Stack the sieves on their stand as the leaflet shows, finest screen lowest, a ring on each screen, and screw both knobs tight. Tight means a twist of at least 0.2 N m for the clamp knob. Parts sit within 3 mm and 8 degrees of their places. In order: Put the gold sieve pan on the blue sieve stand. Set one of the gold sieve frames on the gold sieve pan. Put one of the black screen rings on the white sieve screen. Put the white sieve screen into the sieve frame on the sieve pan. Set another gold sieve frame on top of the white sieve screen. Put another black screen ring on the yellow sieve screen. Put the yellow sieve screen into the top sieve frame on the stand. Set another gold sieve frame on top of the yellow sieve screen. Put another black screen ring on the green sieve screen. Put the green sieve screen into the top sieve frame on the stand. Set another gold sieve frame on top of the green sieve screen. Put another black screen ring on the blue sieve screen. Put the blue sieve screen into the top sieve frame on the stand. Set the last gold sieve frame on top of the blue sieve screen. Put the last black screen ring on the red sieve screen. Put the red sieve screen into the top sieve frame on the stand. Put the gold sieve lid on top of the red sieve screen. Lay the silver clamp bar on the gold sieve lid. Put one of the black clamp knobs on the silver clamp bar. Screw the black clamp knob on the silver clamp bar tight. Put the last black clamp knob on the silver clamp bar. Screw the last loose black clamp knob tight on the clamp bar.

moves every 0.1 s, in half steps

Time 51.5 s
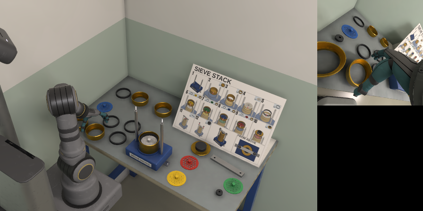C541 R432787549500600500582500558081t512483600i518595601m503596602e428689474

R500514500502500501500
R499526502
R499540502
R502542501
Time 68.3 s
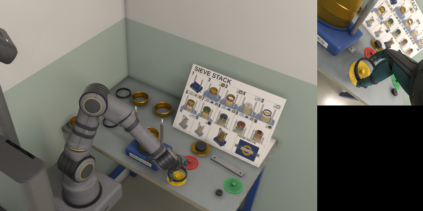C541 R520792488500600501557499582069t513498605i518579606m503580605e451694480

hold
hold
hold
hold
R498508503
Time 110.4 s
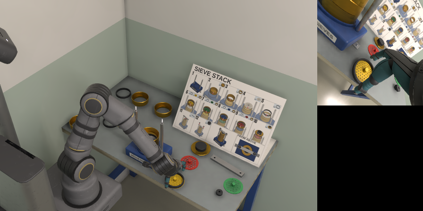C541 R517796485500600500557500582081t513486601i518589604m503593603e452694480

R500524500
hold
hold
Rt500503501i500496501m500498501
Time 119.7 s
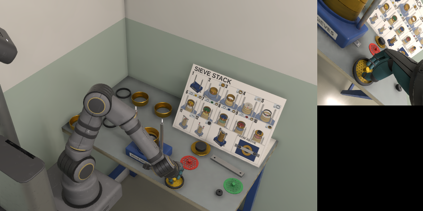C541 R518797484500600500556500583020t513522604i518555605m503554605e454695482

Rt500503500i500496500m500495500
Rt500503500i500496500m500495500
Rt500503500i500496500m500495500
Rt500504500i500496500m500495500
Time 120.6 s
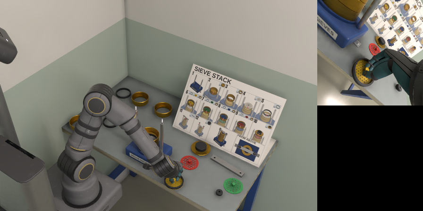C541 R518797484500600500556500583008t513526605i518548605m503545606e454695482

Rt501513496i500494497m500497498
Rt501508498i500496499
Rt500507498i499495499m501496499
hold
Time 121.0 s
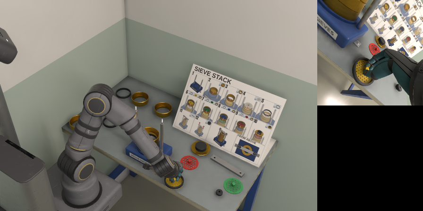C541 R518797484500600500556500583006t513528604i518549605m503544605e454695482

Ri499494498
hold
hold
hold
R502496501
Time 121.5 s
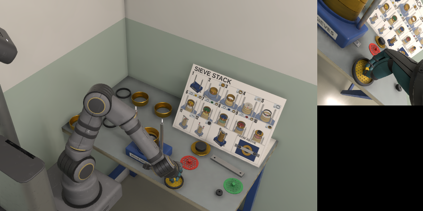C541 R518797484500600500556500583006t513528604i517548605m504544606e454695482

R502492501
R502486501
R500476500
R501466503
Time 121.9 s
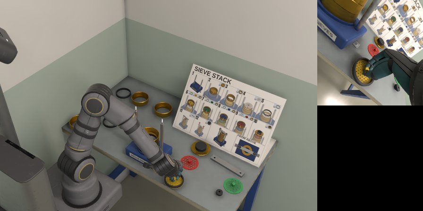C541 R518795484500600500556500583006t513528604i517548605m504544606e453694481

R503450514
R505436529
R511420551
R513410574
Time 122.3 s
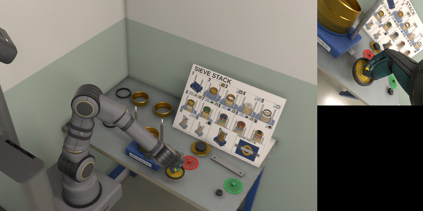C541 R519785489500600500556500583005t513528604i517548605m504544606e446691475

R516408592
R514408603502498501500
R510412610
R503414613
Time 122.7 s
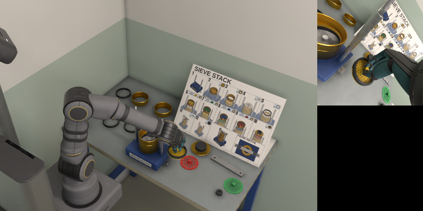C541 R520772504500600500555500583005t513528604i517548605m504544606e440689470

R491420614
R473424612
R444436602
R419448586
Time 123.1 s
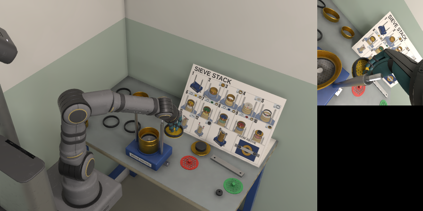C541 R516761521500600500555500583005t513528604i517548605m504544606e438689466

R395470552500502500500t500510497i500494498m500497498
R384486520t501511496i500493497
R391508489t501512496
R410522470500502500500
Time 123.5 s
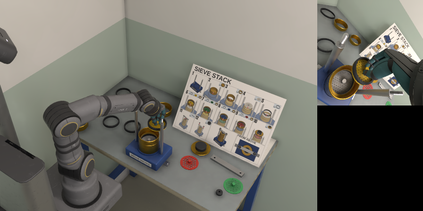C541 R499759524500600500556500583005t513529604i518548605m504544605e431690453

R438530467i499492497
R461528471
R480522483
R491514492
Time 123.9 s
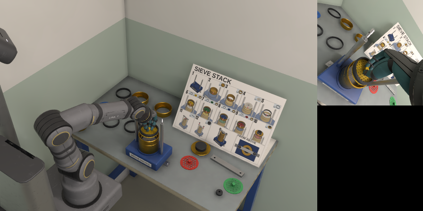C541 R492763520500600500556500583005t513529604i518548605m504544605e426692446

hold
hold
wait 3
R502502501
R503504499
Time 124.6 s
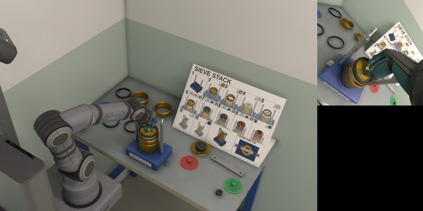C541 R492763520500600500556500583005t513529604i518548605m504544605e426692446

R503508499
R503512499
R502514501
R502516501
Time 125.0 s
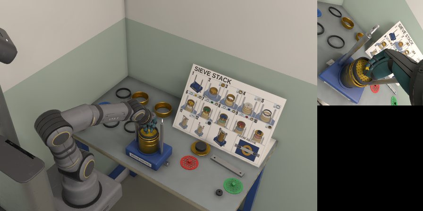C541 R492765520500600500556500583005t513529604i518548605m504544605e426692446

R500516500
R500516500
R502516501
R502516501
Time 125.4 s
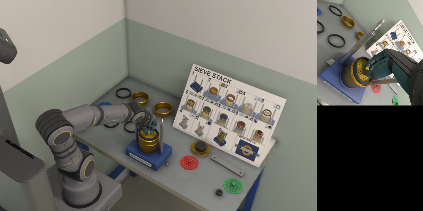C541 R492767519500600500556500583005t513529604i518548605m504544605e427692447

R501518503
R501516503
R501516503
R501516503
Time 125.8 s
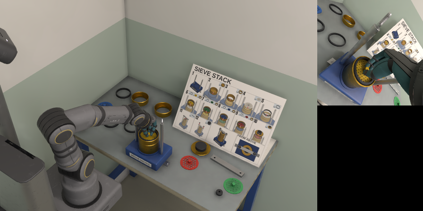C541 R492770520500600500556500583005t513529604i518548605m504544605e428691448

R501514503
hold
hold
R502502501
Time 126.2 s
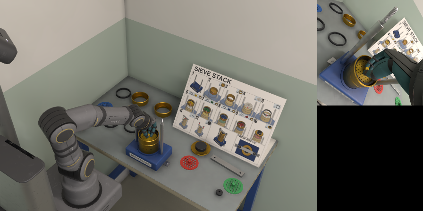C541 R492772520500600500556500583005t513529604i518548605m504544605e428691448

R502502501
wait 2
Rt500506498i500495498m500498499
Rt500501500i500499500m500499500
Rt500499500i500501500m500501500
Rt500499500i500502500m500502500
Rt500498500i500502500m500503500
Rt500498500i500503500m500503500
Rt500494500i500506500m500511500
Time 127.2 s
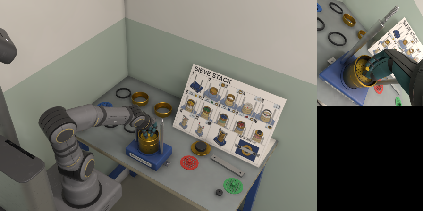C541 R492772520500600500556500583010t513526604i518551605m504546605e429691449

Rt500495500m500511500
Rt500498500m500508500
hold
R502494501
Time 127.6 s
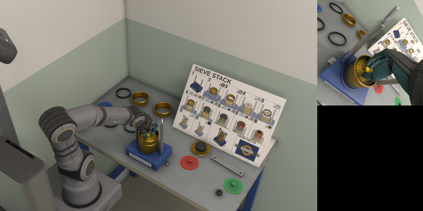C541 R492772520500600500556500583022t513522604i518556605m504556605e429691449

R502478501
R504462509500502500500t500495500i500505500m500505500
R509452531500504500500t500490500i500510500m500510500
R517452560500510500500t500485500i500515500m500515500
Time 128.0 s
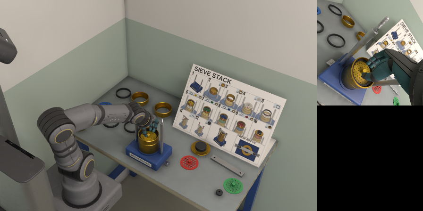C541 R492769520500600500557500582026t513520604i518559605m504559605e427691448

R525466596500514500500t500482500i500517500m500517500
R532484623500518500500t500481500i500518500m500518500
R532506642500520500500t500482499i499514500m500518500
R532522649501520498500t500482496i500517496m500518497
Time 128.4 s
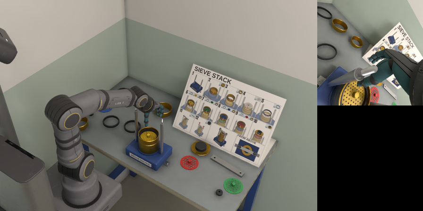C541 R497764537500600499564501577073t513497604i518582606m503582605e432689462

R531534651503520499500t500486495i500514495m500514496
R532542649503522499500
R531548648503522499500
R530556646503522499500e533552640
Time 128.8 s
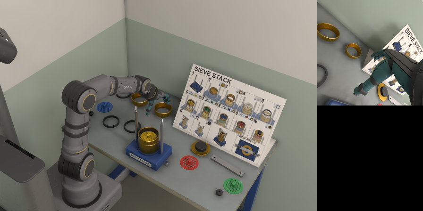C541 R501769559499600499572501570081t513484600i518596601m503596602e440691483

R529562643501520498500
R527568632501520498500
R524570614501516498500
R519568587501514498500
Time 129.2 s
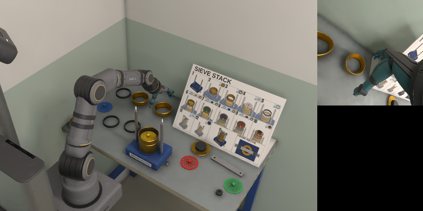C541 R505779580499600499579501562081t513483599i518596601m503596601e444702503

R514556561
R509542539
R505528519
hold
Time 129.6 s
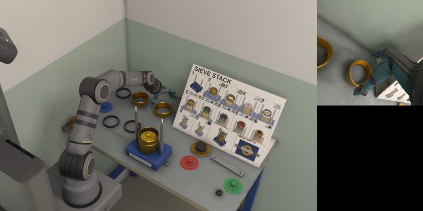C541 R507786588499600499581501559081t513483599i518596601m503596601e446709511

hold
R502502501
hold
hold
hold
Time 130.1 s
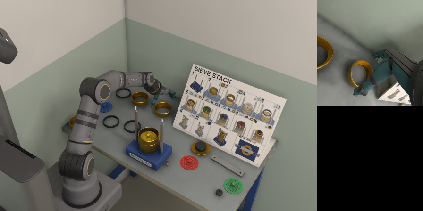C541 R507787588500600500581500559081t513483599i518596601m503596601e446709512

R503512495
R505526491501502498500
R505538491
R503542495
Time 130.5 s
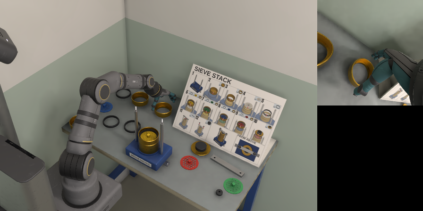C541 R508791587500600500581500558081t513483599i518596601m503596601e446710513

R502536497500500500500
R501528498
hold
hold
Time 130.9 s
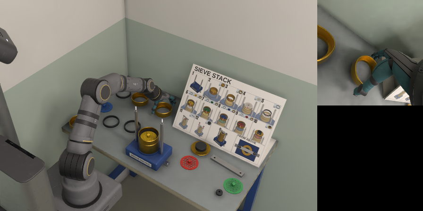C541 R508795587500600500581500558081t513483599i518596601m503596601e446712514

hold
Rt500502501i500496502m500498501
Rt500507504i500491505m500492504
Rt500511505i500487505m500489504
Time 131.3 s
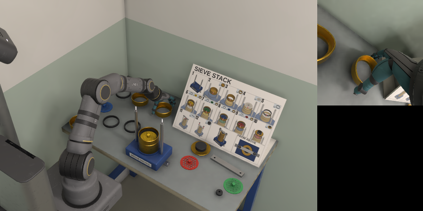C541 R508795587500600500581500558081t513486602i518591603m503592604e446712514

Rt500510504i500488503m500489503
Rt500511502i500494501m500490501
Rt500498499i500505498m500495500
Rt500502501i499496501m500499500
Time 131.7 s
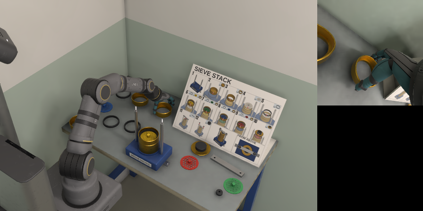C541 R508795587500600500581500558081t513490603i518587604m503584605e446712514

Rt500510502i499488502m500497500
Rt500522504i499483503m500495501
Rt500523503i500485502m500493500
Rt500526504i500481501m500489500
hold
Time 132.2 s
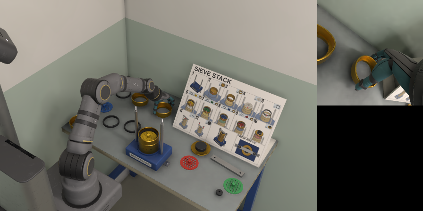C541 R508795587500600500581500558079t513491604i518583605m503583605e446712514

hold
Rm500490500
R502498501
R502494501
R503488499
R501476498
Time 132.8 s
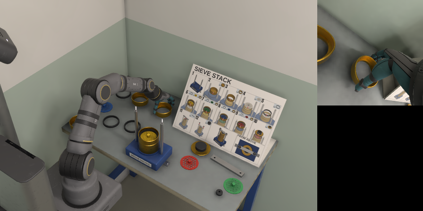C541 R508795587500600500581500558080t513491604i518582605m503583605e446712514

R500464496
R496446483500498500500
R493430465500494500500
R489414434500490500500
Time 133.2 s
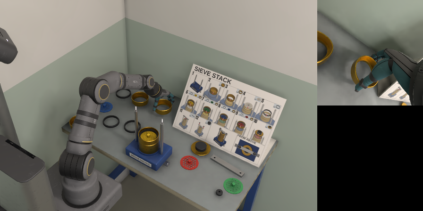C541 R507788585500600500581500559080t513491604i518582605m503583605e445708511

R485406406500486500500
R480408384500482500500
R477414370500480500500
R475422362499480502500
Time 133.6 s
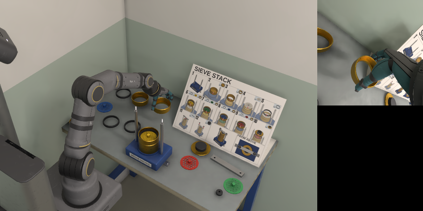C541 R505774570501600501576499565080t513491604i518582605m503583605e443696494

R474426357499480502500
R473432354499478502500t501526504i498483501m501490500
R471438353499478502500
R468448351499478502500
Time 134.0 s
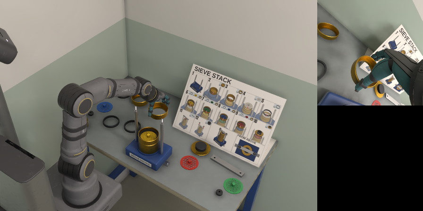C541 R501764549501600501568499573080t513491604i518583605m503583605e436689472

R465458351499478502500
R461478365499480502500
R460496386499482502500
R466512418497486501500
